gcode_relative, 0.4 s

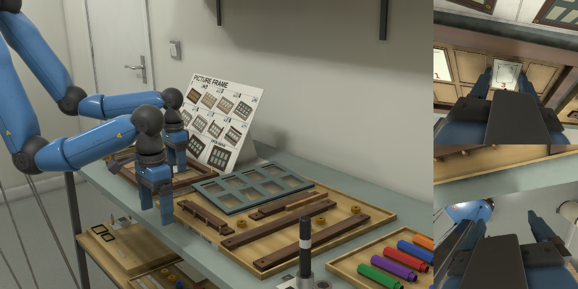R 442 -394 941, 0 0 -100, 36 -93 0, 94. L 553 71 876, 0 0 -100, 33 -94 0, 60. Base. Camera 365 -1520 1470, 19 93 -31, 97 -22 -5

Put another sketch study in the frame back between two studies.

T2 G91 G1 X-1.1 Y7.9 Z26.5 A0.0 B0.0 C0.0 S66.4
